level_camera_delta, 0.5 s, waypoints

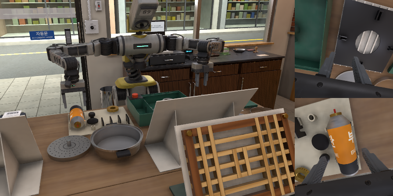R -365 462 1109, 0 100 0, -95 0 -30, 82. L 300 419 1295, 0 100 0, 95 0 30, 40. Base. Camera 564, 0 36 93, 100 1 0

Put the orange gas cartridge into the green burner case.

R500547501 L500500500 B500500500
